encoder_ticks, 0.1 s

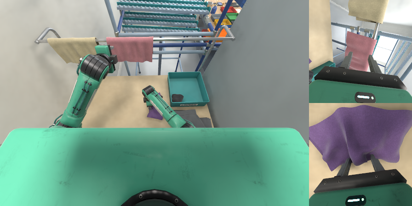R joints 21 -9 -37 66 6 -89 122, 527 43 19, 0 0 -100, -100 -9 0, 62. L joints 26 29 -25 134 3 -87 -52, 594 218 474, 91 1 -41, 41 0 91, 50. Torso joints 859. Base. Head 0 62. Camera 119 2 830, 47 0 -88, 0 -100 0
2290,1951,1631,2805,2116,1041,3433,62,2349,2379,1758,3576,2083,1054,1454,50,859,0,0,2048,2047,2754

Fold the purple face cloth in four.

2291,1950,1631,2801,2116,1043,3433,52,2350,2379,1758,3575,2083,1054,1454,50,858,0,0,2048,2047,2753
